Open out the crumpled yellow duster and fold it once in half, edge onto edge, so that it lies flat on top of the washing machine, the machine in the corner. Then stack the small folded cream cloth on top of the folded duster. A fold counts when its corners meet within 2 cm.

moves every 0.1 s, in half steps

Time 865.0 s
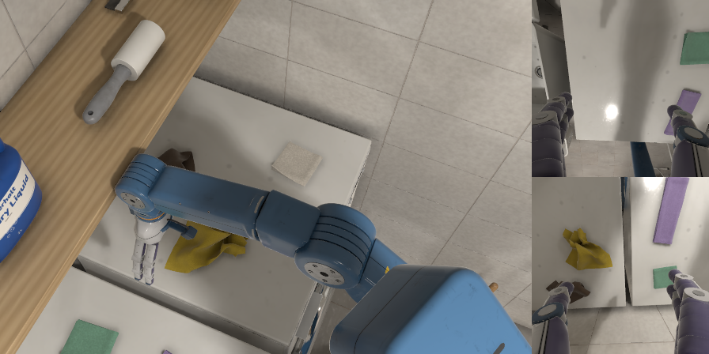C559 R463766371500600501461501408126t500425646i512574647m488574647e541695338 L419775268500600500539500592126t500575645i512426647m488426647e497696235

R508500498t500501500i500499500m500499500 L506498498
R506504506t500512500i500488500m500488500
R513518519
R519530531t500511499i500489499m500489499 L506500498
R522534537t500507499i500490499m500490499
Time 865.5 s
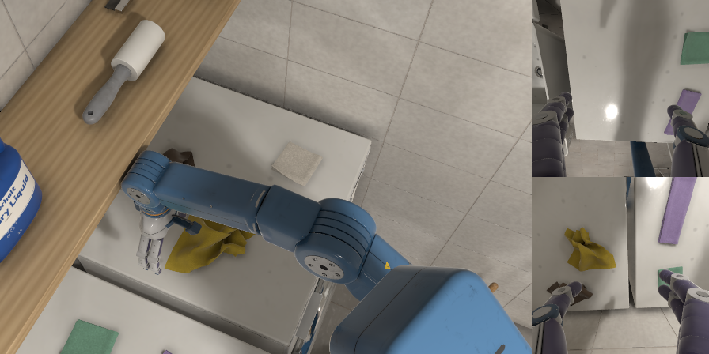C559 R464770376500600500462500408105t500438646i512560647m488560647e542696341 L419774267500600500539500592126t500575645i512426647m488426647e496696235

R522538541t500506500i500489500m500489500
R520538541t500506500i500488500m500488500
R520540541t500506500i500488500m500488500
R520538541t500507500i500488500m500488500
R522534539t500508500i500488500m500488500
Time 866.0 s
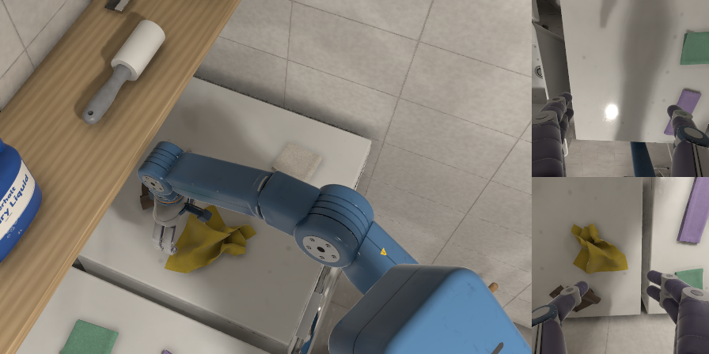C559 R467779387500600500462500408081t500446646i512544647m488544647e542700349 L419775268500600500539500592126t500575645i512426647m488426647e496696235

R524534537t500509500i500488500m500488500
R524536539t500509500i500488500m500488500
R524538539500502500500t500509500i500488500m500488500
R522538541t500509500i500488500m500488500
R524540537t500511500i500488500m500488500
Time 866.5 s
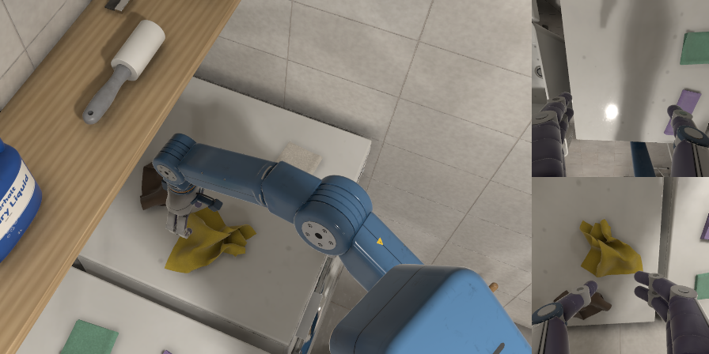C559 R472790399500600500461500408047t500461646i512525647m488525647e543706356 L419775268500600500539500592126t500575645i512426647m488426647e496696235

R526540537t500512500i500489500m500489500
R526538537500500498500t500512500i500495500m500495500
R526538537t500512500i500496500m500496500
R528542535t500513500
R530544533t500504499i500495499m500495499
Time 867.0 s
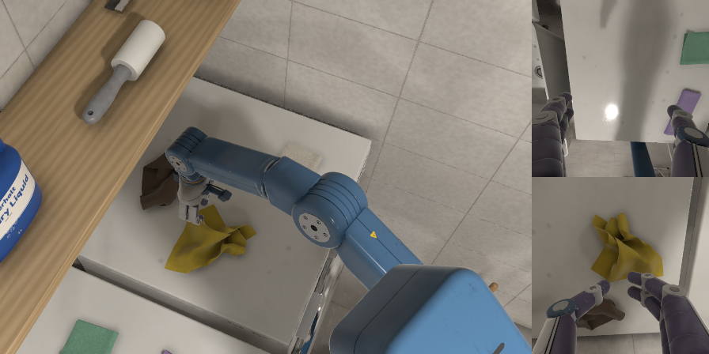C559 R476801409501600499462499408020t500479646i512517647m488517647e543714363 L419775268500600500539500592126t500575645i512426647m488426647e496696235

R531546529500502498500t500512495i500488496m500488496
R531548525t500505499i500497499m500497499
R527552517t500511497i500494498m500494498
R527558511498500498500t500497501i500504501m500504501
R526562503t500496502i500506502m500506502
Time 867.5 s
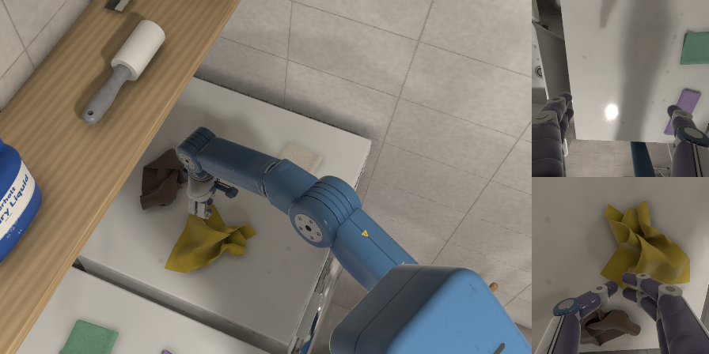C559 R478813417501600499461499408007t500487643i512511645m488511645e542725368 L419775268500600500539500592126t500575645i512426647m488426647e496696235

R526560497
R526552493
R526538491
R525522485
hold
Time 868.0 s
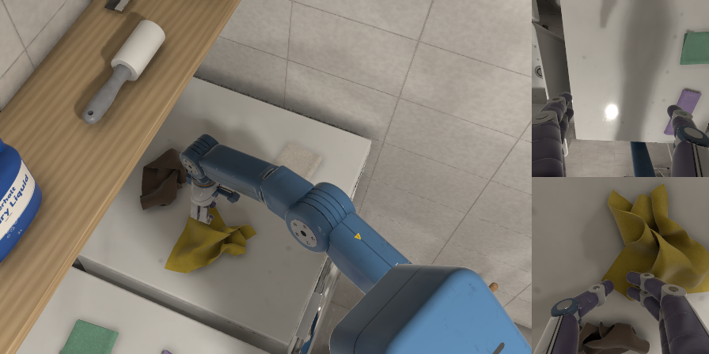C559 R479822419500600499461499408016t500483645i512516647m488516647e541733369 L419775268500600500539500592126t500575645i512426647m488426647e496696235

R525508481
hold
R525514481
R525518481
R527522479
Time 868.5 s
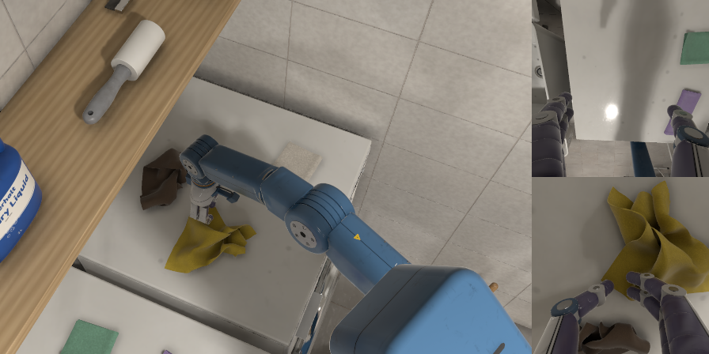C559 R478822420500600499461499408016t500483645i512516647m488516647e541734369 L419775268500600500539500592126t500575645i512426647m488426647e496696235

R527522479
R527522479
R527520481500500498500
R527520481
R527520481
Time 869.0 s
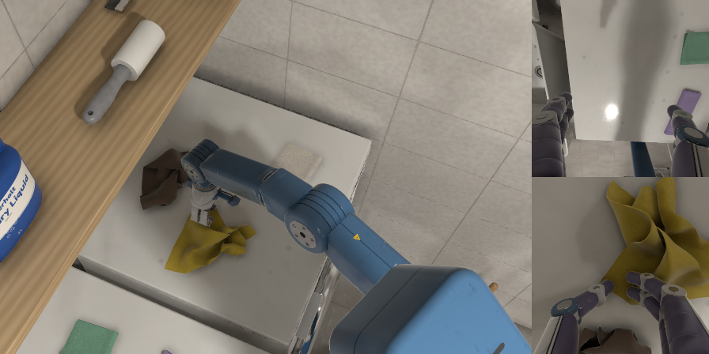C559 R478825419499600501461500408016t500483645i512516647m488516647e540734369 L419775268500600500539500592126t500575645i512426647m488426647e496696235

R527522481
R527522481
R527522481
R525520481
R527510479
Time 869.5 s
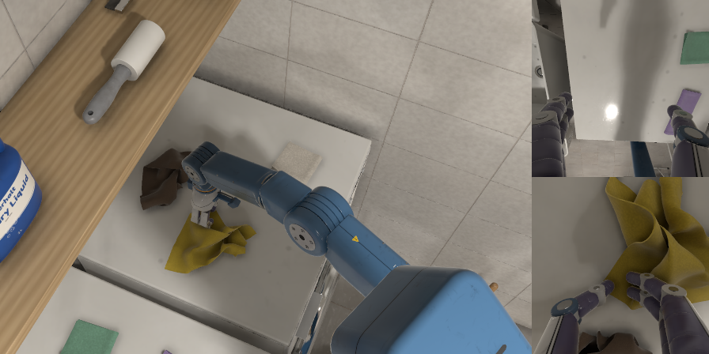C559 R478827420499600501461500408015t500483645i512516646m488516647e540736369 L419774267500600500539500592126t500575645i512426647m488426647e496696235

R527510481498500496500
hold
R527510481
hold
hold
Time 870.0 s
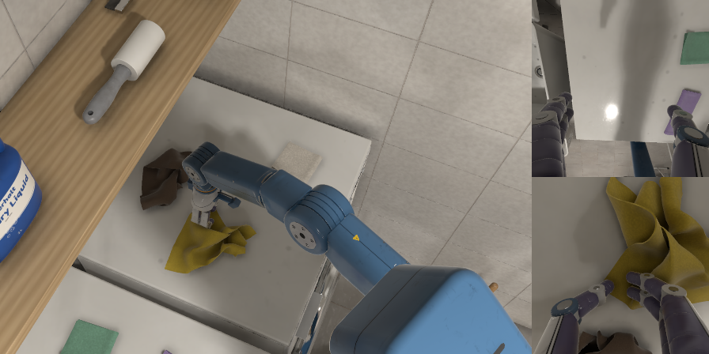C559 R479827420499600501462501408016t500483645i512516647m488516647e540735369 L419774268500600500539500592126t500575645i512426647m488426647e496696235

hold
R525512481
R525514481496502496500
R527516487498502498500
R530516505504502502500
R531516527508500506500
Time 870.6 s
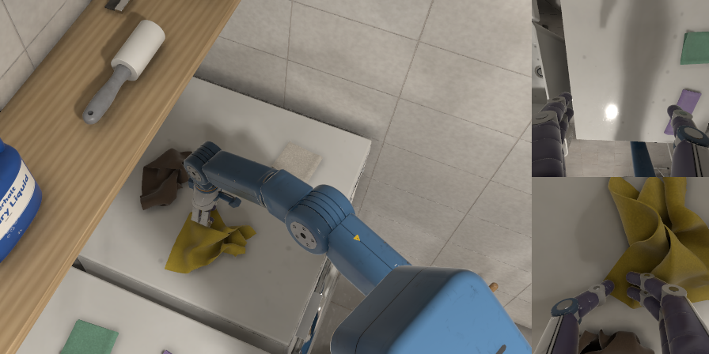C559 R479827421497600503461501408015t500483645i512516646m488516647e541735370 L419774267500600500539500592126t500575645i512426647m488426647e496696235

R534514544512500509500
R533510557517500511500
R533508567521502513500
R531504569521502513500i500502502
R529502569521502515500
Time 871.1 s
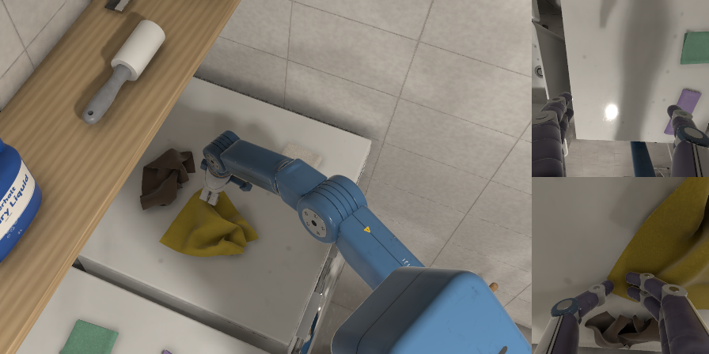C559 R482827438485597517460510409015t500483645i512515645m488516647e546735375 L419774267500600500539500592126t500575645i512426647m488426647e496696235

R527498567521500515500
R527496557519500513500i500502502
R524494543514502509500i500502502
R519496523510502506500i500502502
hold
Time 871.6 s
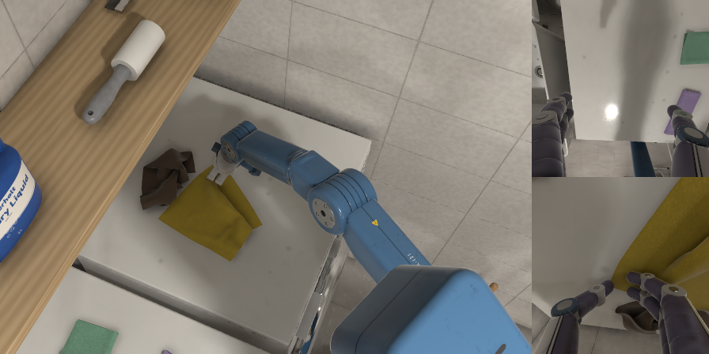C559 R484826452475593528459516410016t500483645i512517647m488516647e551735379 L419774268500600500539500592126t500575645i512426647m488426647e496696235

hold
hold
R516478491500508502500t500492500i500509500m500508500
R519458485498516504500i500511500
R527446477494524504500i500507499
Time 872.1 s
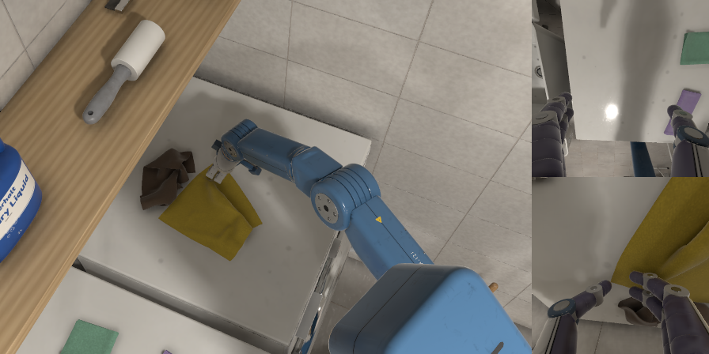C559 R484822451474592529455515412027t500478645i512523648m488521647e553730379 L419775268500600500539500592126t500575645i512426647m488426647e496696235

R533448468490530504500i500502499
R535460468486536503500i500499499
R535478468484538501500
R533490470484536501500
R531494471484536501500
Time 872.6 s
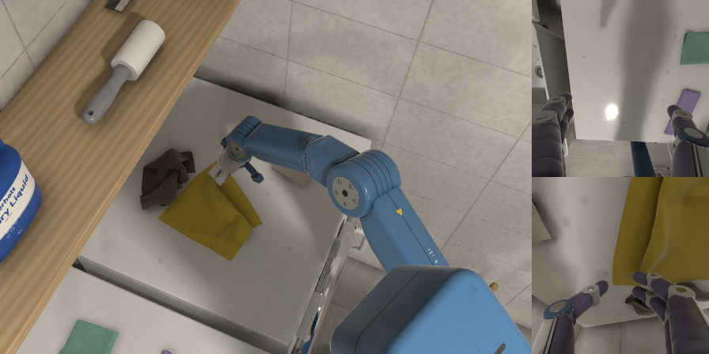C559 R490814444479595525430504428032t500475645i512524646m488524647e559719379 L419774268500600500539500592126t500575645i512426647m488426647e496696235

R533496468484538499500
R532496466486536497500
R534496466486536497500
R533496468486538499500
R531496471486538497500
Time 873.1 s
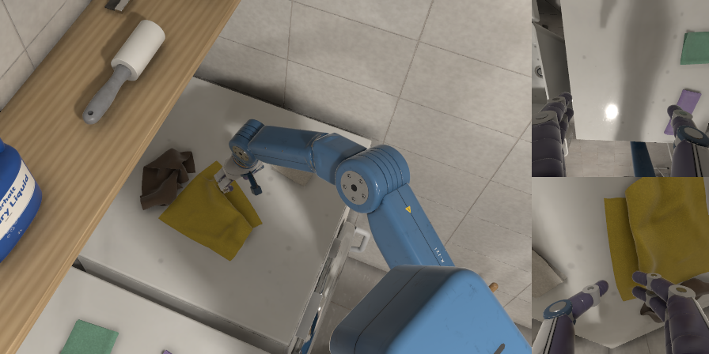C559 R496814435486598517411496454032t500475645i512524646m488524647e562715378 L419775268500600500539500592126t500575645i512426647m488426647e496696235

R531496471486538497500
R531496469488538495500
R533496468488536495500
R531496469488536495500
R533496470490538494500
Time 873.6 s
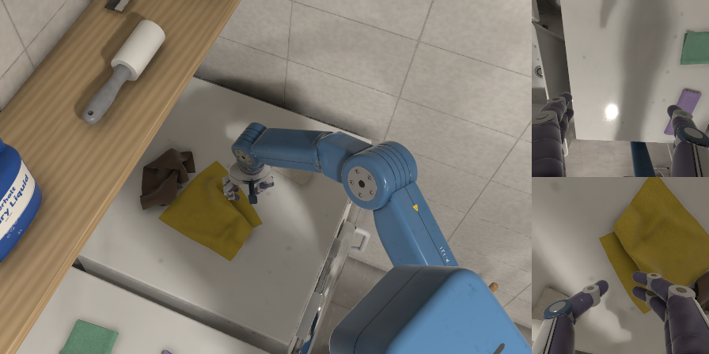C559 R502814427494599509401495486032t500475645i512524646m488524647e564712378 L419775268500600500539500592126t500575645i512426647m488426647e496696235

R533498470490538492500
R531498471490538492500
R531506469492536492500
R529518473494534494500
R525528479496528496500
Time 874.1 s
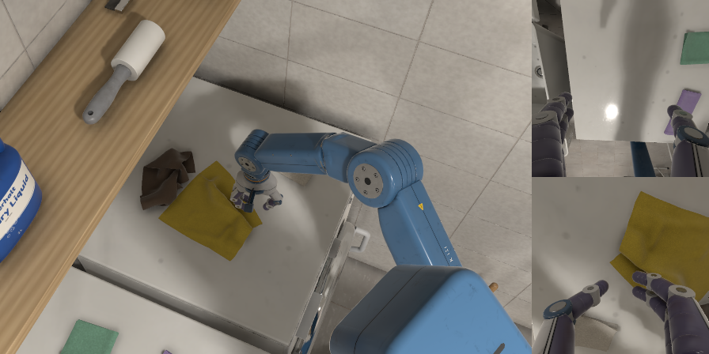C559 R507816420501600502402501519032t500475645i512524646m488524647e566710378 L419775268500600500539500592126t500575645i512426647m488426647e496696235

R521532485498520498500
R516522491
hold
hold
hold
hold
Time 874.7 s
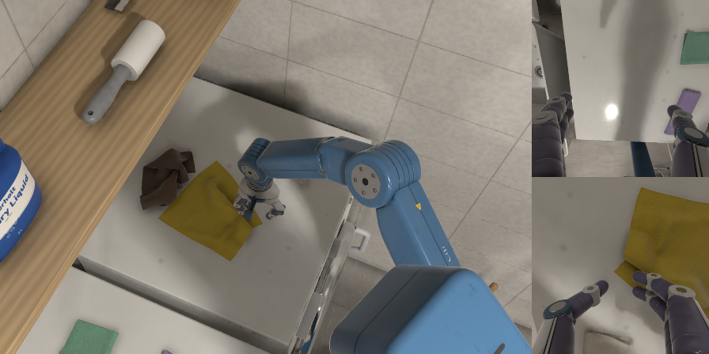C559 R509821418501600500404501527032t500475645i512524646m488524647e565712379 L419775268500600500539500592126t500575645i512426647m488426647e496696235

hold
R510496500
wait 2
R518504495
R524514493
R524520493
R518518495
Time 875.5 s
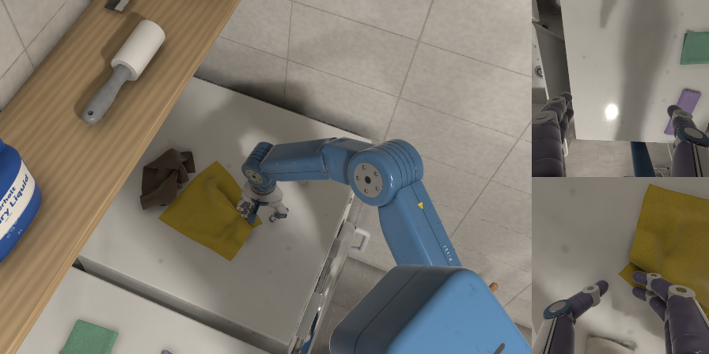C559 R511824417501600500404501527032t500475645i512524646m488524647e567713380 L419774268500600500539500592126t500575645i512426647m488426647e496696235

R514510497
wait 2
R510496500
hold
R510498500
R510500500
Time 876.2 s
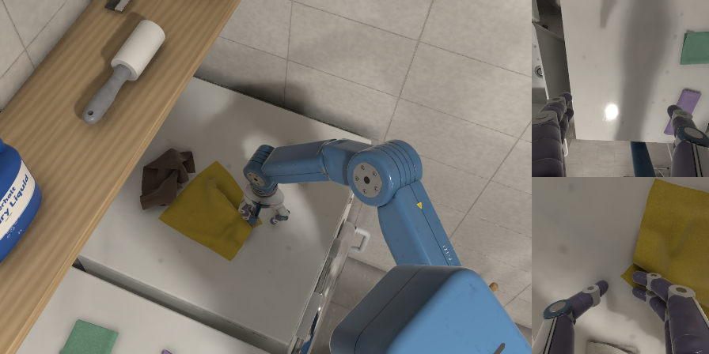C559 R512826417501600500404501527032t500475645i512524646m488524647e566713380 L419775268500600500539500592126t500575645i512426647m488426647e496696235

R510502500
R510502500
R518502505500496498500
R531500515500488498500
R547502524500480500500
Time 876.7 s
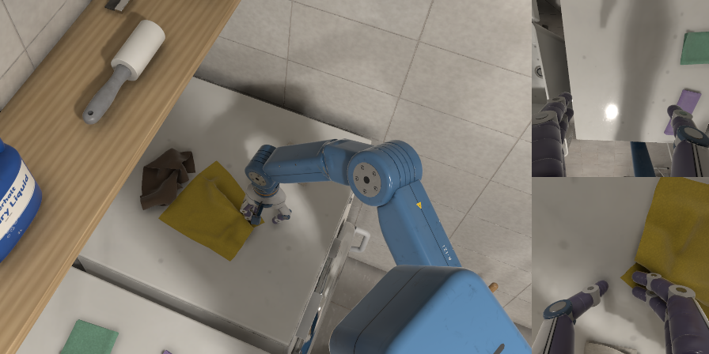C559 R514827418502600500403502523032t500475645i512524646m488524646e567715381 L419775267500600500539500592126t500575645i512426647m488426647e496696235

R558502531500476500500
R566500537500472498500
R568500539500470498500
R570500539500468498500
R570498537502470498500i500500501
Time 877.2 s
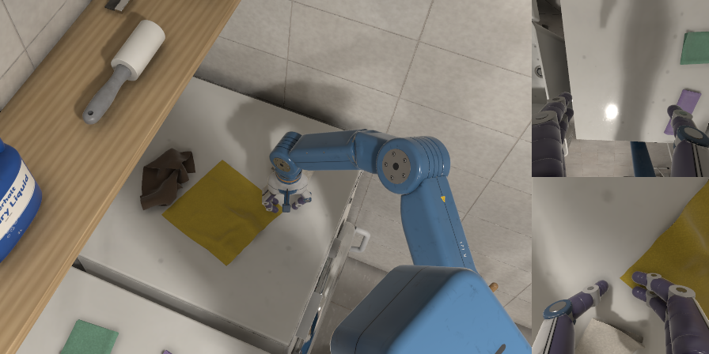C559 R525827426500600500400500500032t500475645i512524646m488524646e581718388 L419774268500600500539500592126t500575645i512426647m488426647e496696235

R570498535502470498500
R566498533500472496500
R555498525500478496500
R543498516500486496500
R528500507500494498500
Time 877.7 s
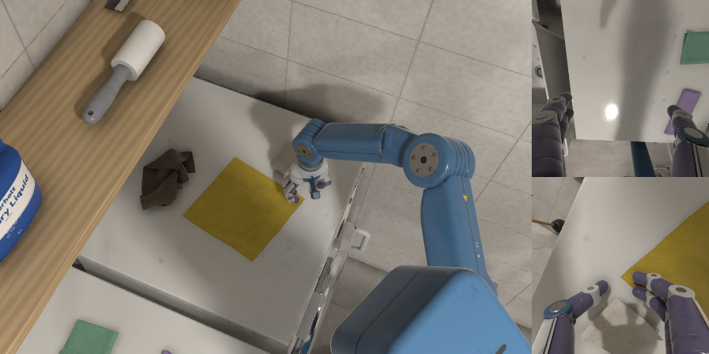C559 R538827435500600500403500475032t500475645i512524647m488524646e593722391 L419774268500600500539500592126t500575645i512426647m488426647e496696235

Rm500500501
hold
hold
R514490495i500499500
R512484493
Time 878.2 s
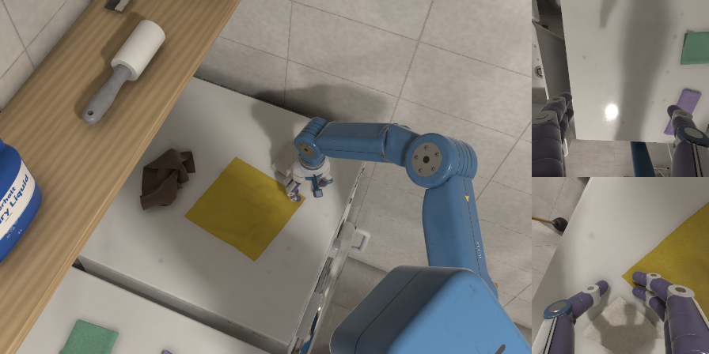C559 R539827436501600500403501474032t500475645i512524647m488524647e594722391 L419775268500600500539500592126t500575645i512426647m488426647e496696235

R505484486500506498500
R499488478502508498500m500500499
R499496480502506498500
R503502488
R510502496
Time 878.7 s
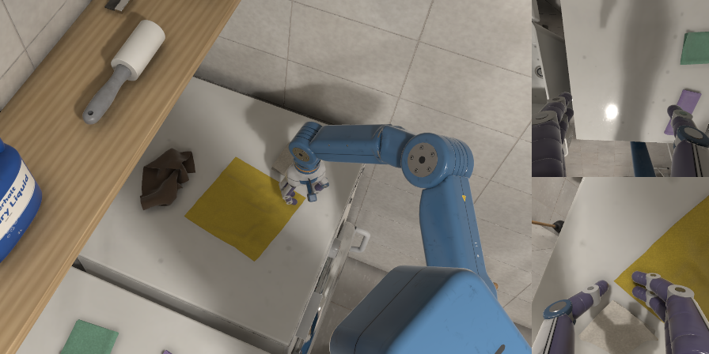C559 R536826433502600501403502477032t500475645i512524647m488524646e591720390 L419775267500600500539500592126t500575645i512426647m488426647e496696235

R512498497
hold
hold
hold
hold
hold
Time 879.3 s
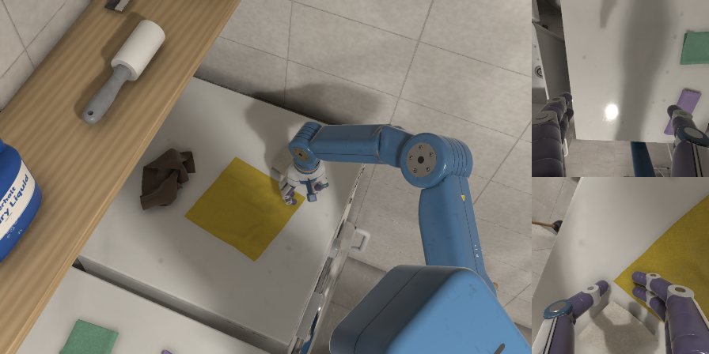C559 R536827433501600501403502477032t500475645i512524647m488524646e591720390 L419775268500600500539500592126t500575645i512426647m488426647e496696235

R514498495
hold
R514498495
R514500495i500501500
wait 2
R514498495t500505500i500496500m500496500
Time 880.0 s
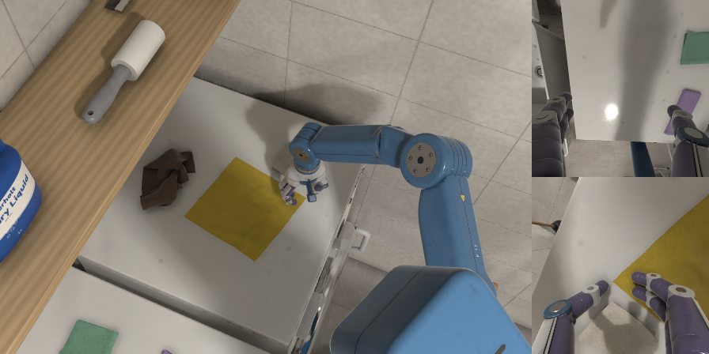C559 R536827433501600501403501478031t500475645i512523646m488524646e591721390 L419774268500600500539500592126t500575645i512426647m488426647e496696235

hold
hold
Rt500505500i500496500m500496500
hold
Rt500504500i500497501m500497501
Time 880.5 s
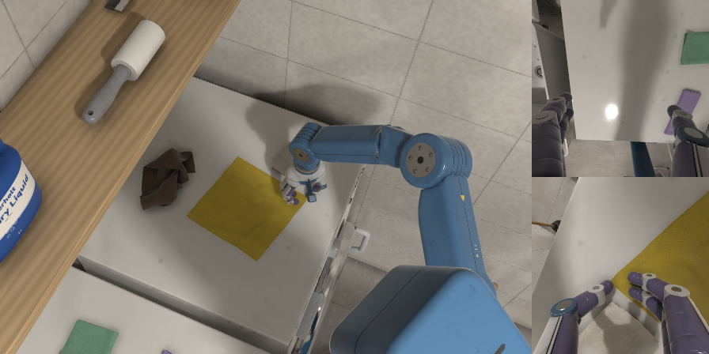C559 R536827433501600501403501478018t500483645i512518646m488518646e591721390 L419775268500600500539500592126t500575645i512426647m488426647e496696235

Rt500505500i500497501m500497501
Ri500497501m500496501
Rt500505500i500496500m500495500
Rt500505500i500495500m500495500
Ri500495500m500495500
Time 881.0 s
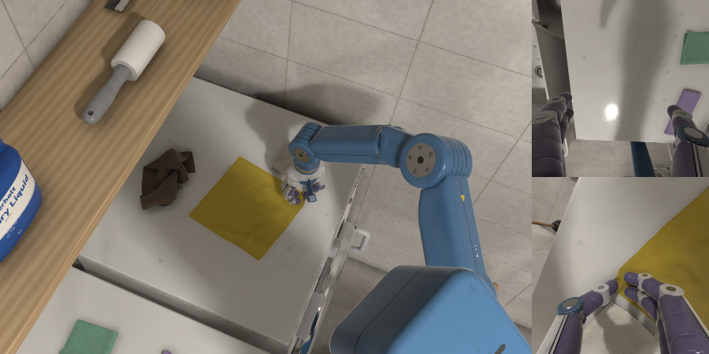C559 R536827433501600501403501478005t500489645i512512646m488512646e591721390 L419775268500600500539500592126t500575645i512426647m488426647e496696235

Rt500505500i500496500m500496500
R514500495t500505500i500496500m500496500
Ri500496500m500496500
R514498495t500505500m500496500
Rt500504500i500496500m500496500
Rt500504500m500496500
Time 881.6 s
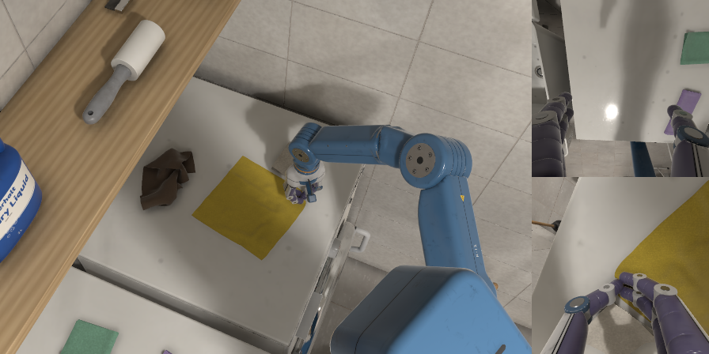C559 R536827433501600501403501477000t500496646i512506646m488506646e591721390 L419774268500600500539500592126t500575645i512426647m488426647e496696235

Ri500496500m500496500
Ri500495500m500495500
Ri500495500
Rt500504498i500499499m500498499
Rt500508497i500496498m500496498
Rt500511495i500494497m500494497
R514498495m500493497
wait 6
R514500497
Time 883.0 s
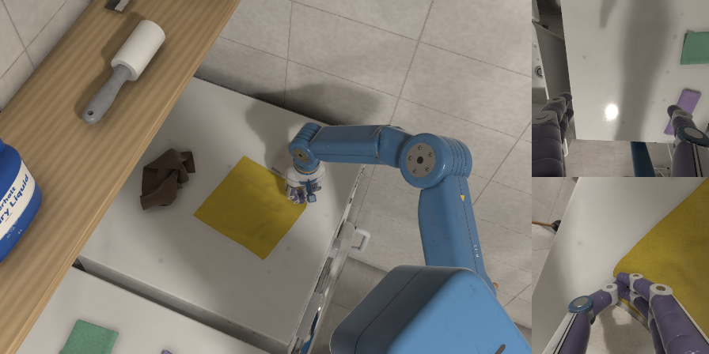C559 R536827433501600501403501477000t500499645i512502646m488503646e591721390 L419774268500600500539500592126t500575645i512426647m488426647e496696235

hold
R514498495
hold
hold
hold
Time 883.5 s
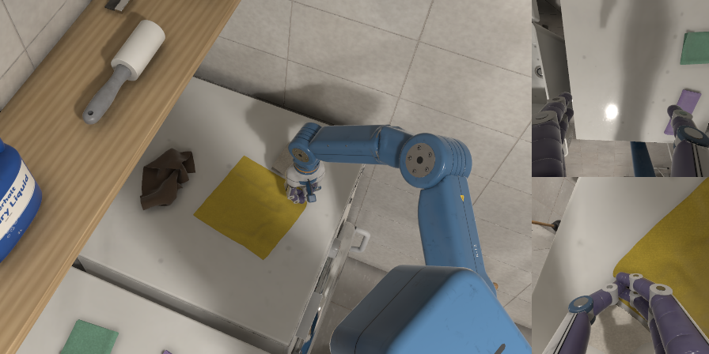C559 R536827433501600501403501477000t500500645i512502646m488502646e591721390 L419774268500600500539500592126t500575645i512426647m488426647e496696235

R508480494498502500500
R502460494
R498448494498502500500
R498452492498502500500
R504468492
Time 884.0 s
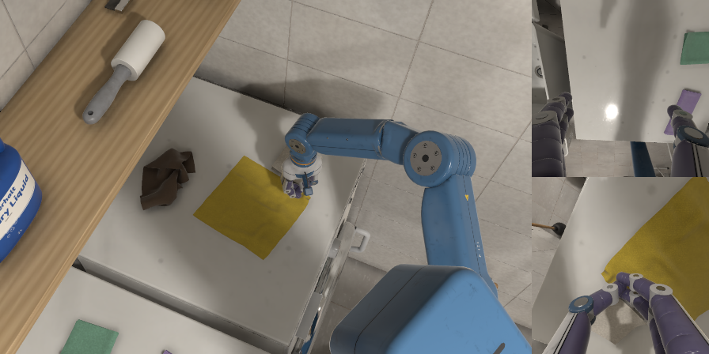C559 R533819433500600500402500478000t500500645i512503646m488502646e592717389 L419774268500600500539500592126t500575645i512426647m488426647e496696235

R510486494
Rt500495500i500501500m500502500
hold
hold
Rt500499500m500501500
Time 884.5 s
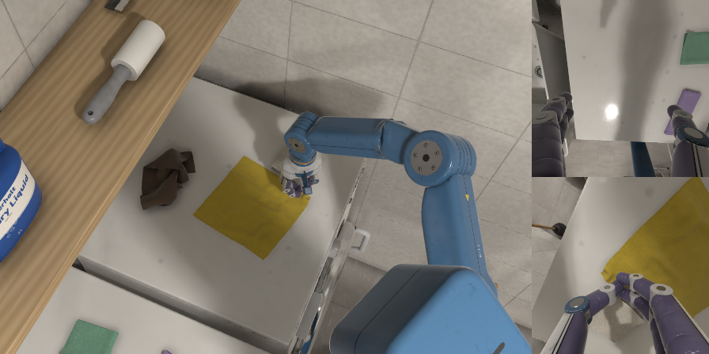C559 R532818433500600499402500478000t500497644i512502646m488503646e592717389 L419775268500600500539500592126t500575645i512426647m488426647e496696235

Ri500501500m500499500
Rm500501500
Rt500499500
hold
hold
Rt500499500
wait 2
R516502495500502500500t500498500i500503501m500502501
R518510495t500491501i500510501m500509501
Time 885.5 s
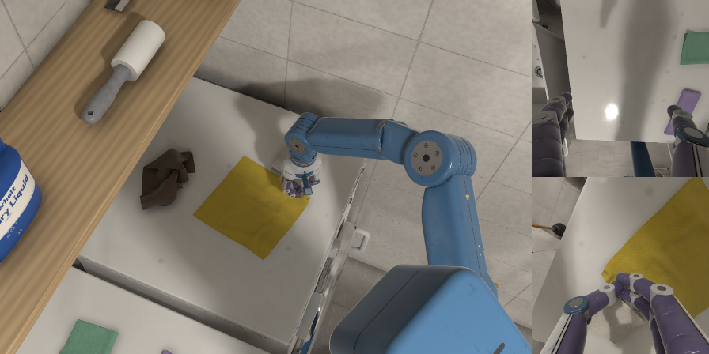C559 R533819432500600499402500479000t500497644i512503645m488503646e592717389 L419775268500600500539500592126t500575645i512426647m488426647e496696235

R522518497t500481502i500519502m500518502
R522520497t500478501i500521501m500520501
R520520497m500515501
R518518497t500493500i500507500m500508500
R516512497m500503500
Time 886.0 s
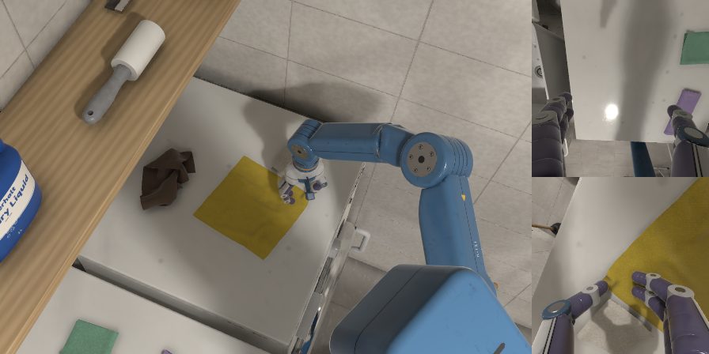C559 R535826433500600499402500479032t500475645i512524647m488524647e591720390 L419775268500600500539500592126t500575645i512426647m488426647e496696235

R514506495t500500501
Rt500501500
Ri500499500m500499500
R512494495t500501500
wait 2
R514496495t500501500
R514498495
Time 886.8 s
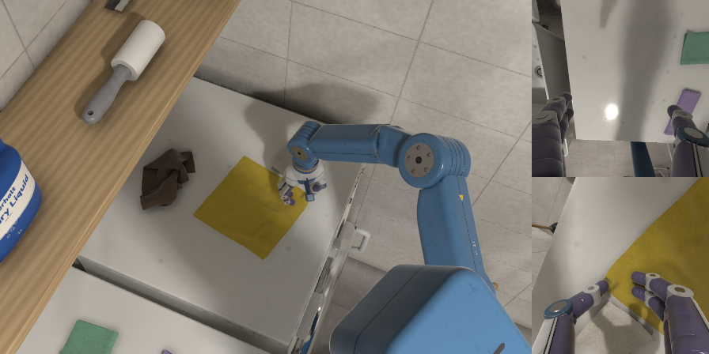C559 R535827433500600499402500479030t500476645i512523647m488523647e590720390 L419775268500600500539500592126t500575645i512426647m488426647e496696235

R514500495
R512498495
hold
hold
R514500495t500505500i500494500m500495500
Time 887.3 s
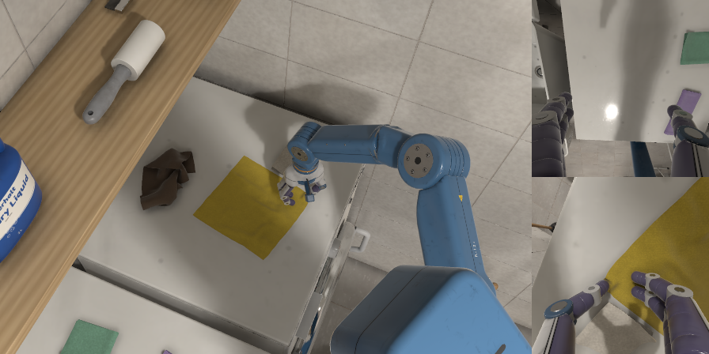C559 R535827433500600500402500479029t500476645i512523647m488522647e590720390 L419774268500600500539500592126t500575645i512426647m488426647e496696235

hold
Rm500495500
Rt500504500i500495500m500495500
Rt500504500i500495500m500495500
Rt500504500i500495500m500495500
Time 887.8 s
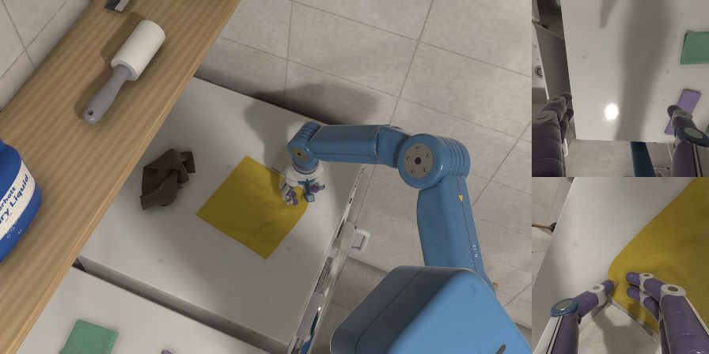C559 R535827433500600500402500479014t500483645i512514647m488515646e590721390 L419775267500600500539500592126t500575645i512426647m488426647e496696235

Rt500504500i500495500m500495500
Rt500504500i500495500m500495500
Ri500495500m500496500
Rt500504500i500495500m500496500
Ri500495500m500496500
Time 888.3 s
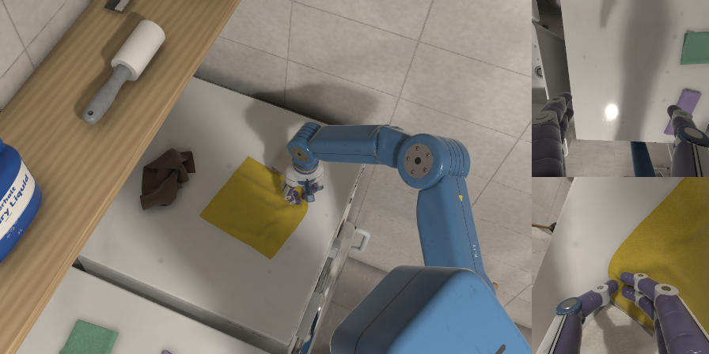C559 R535827433500600500402500479003t500488645i512508646m488509646e590721390 L419774267500600500539500592126t500575645i512426647m488426647e496696235

Rt500503500i500495500m500496500
Rt500503500i500495500m500496500
Rt500503500i500495500m500496500
Rt500503501m500496501
Rt500503500m500496500
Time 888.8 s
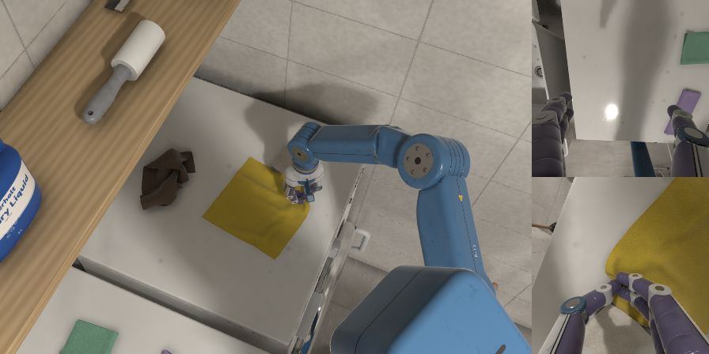C559 R535827433500600500402500479000t500492645i512502647m488503647e590721390 L419774267500600500539500592126t500575645i512426647m488426647e496696235

Rt500504500
Rt500505500
Rm500498500
Rt500501499
R512500495t500505498i500495498m500495498
Rt500508496i500492497m500492497
Rt500510495i500491496m500491496
R514498495
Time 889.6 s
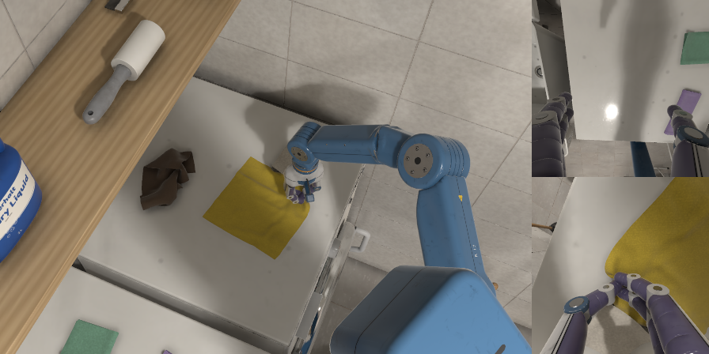C559 R534827433500600500402500479000t500495645i512499646m488501647e590720390 L419775267500600500539500592126t500575645i512426647m488426647e496696235

hold
Rt500508496
R514500495
hold
hold
hold
Rm500493497
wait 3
R508480496
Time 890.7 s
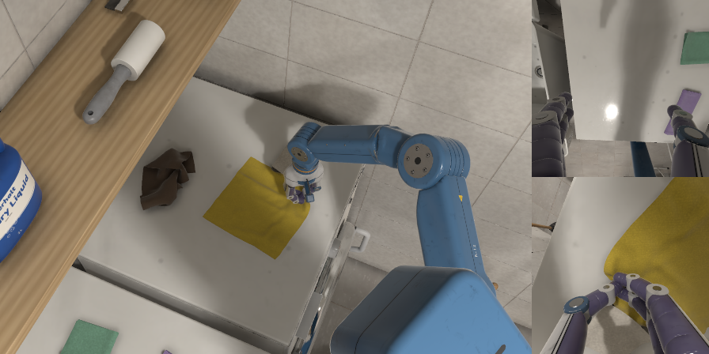C559 R534827433500600500402500479000t500496645i512499646m488501647e590720390 L419774267500600500539500592126t500575645i512426647m488426647e496696235

R502462494
R498452492
R502454492500502498500
R506470494
R510486496
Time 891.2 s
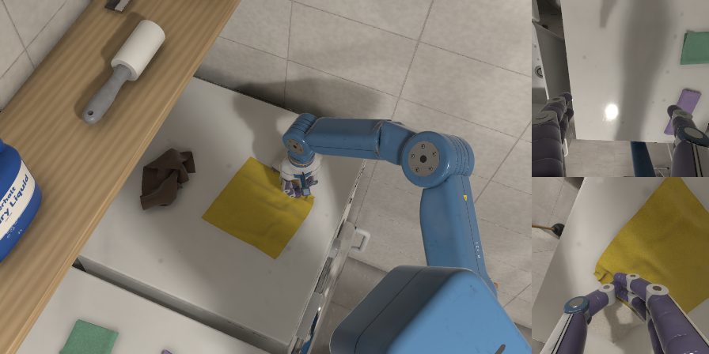C559 R532819432500600500402500479000t500496645i512499646m488501647e591717389 L419774267500600500539500592126t500575645i512426647m488426647e496696235

Rt500499501i500505501m500503500
hold
hold
hold
R514494495i500502500
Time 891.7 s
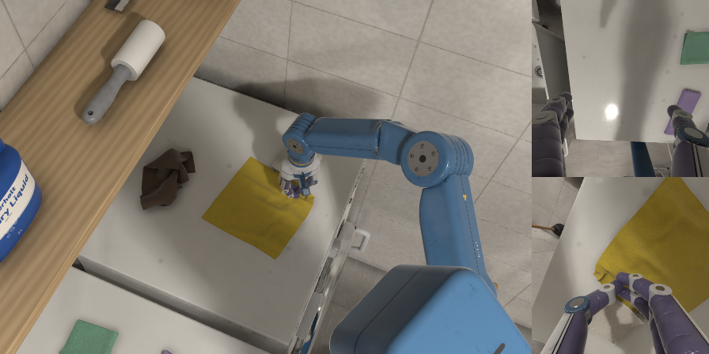C559 R532819432500600500402500479000t500496645i512502646m488504647e590717389 L419774268500600500539500592126t500575645i512426647m488426647e496696235

Rt500499500
hold
hold
Rt500499500m500499499
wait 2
Ri500501500
hold
Rt500500499
hold
Rm500498499
R516496495t500499500i500502501m500499500
R524500497t500495501i500506501m500503500
R534504498t500488501i500513501m500510500
